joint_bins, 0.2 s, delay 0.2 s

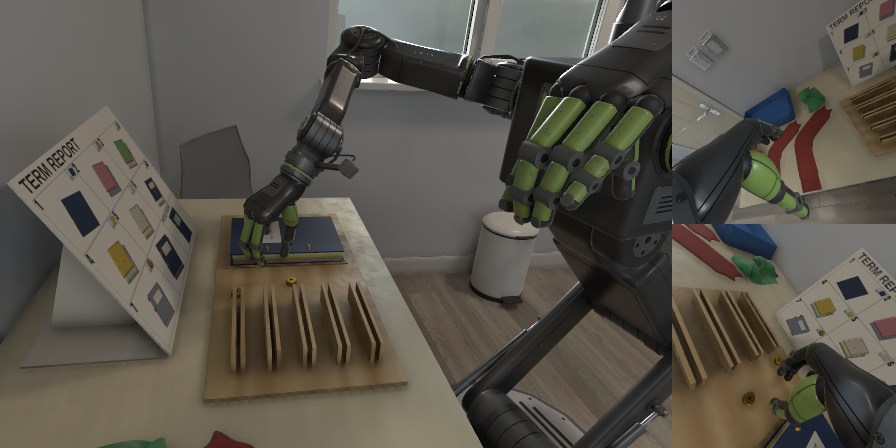R joints 103 39 -122 99 -118 40 -120, 560 -152 64, 1 0 -100, 95 30 1, 33, tips 15 23 125, 24 71 125, 7 70 125, -10 40 66, -22 39 60. L joints 88 60 -43 112 77 -108 42, 442 298 342, 0 0 -100, -100 0 0, 96, tips 15 12 123, 21 -106 124, 4 -106 125, -13 -107 122, -28 -104 102. Torso joints 330. Base. Camera 760 540 466, -38 -82 -43, -92 39 6

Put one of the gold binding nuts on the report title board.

127 125 129 124 129 129 130 85 128 129 128 128 128 128 128 128 128 128 128 128 128 128 128 128 128 128 128 128 128 128 255 128 128 128 128 128 128 128 128 128 128 128 128 128 128 128 128 128 128 128
